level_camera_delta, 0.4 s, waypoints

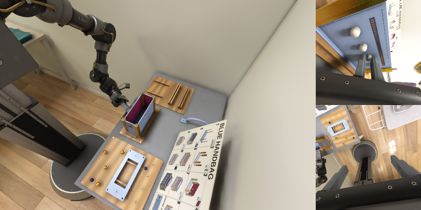R -400 218 4, 0 100 0, -53 0 -85, 110. L -134 659 414, 66 21 -72, -21 -87 -45, 14. Camera 735, 2 82 57, 100 -2 0

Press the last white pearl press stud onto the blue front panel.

R501501501 L496500503500500500486
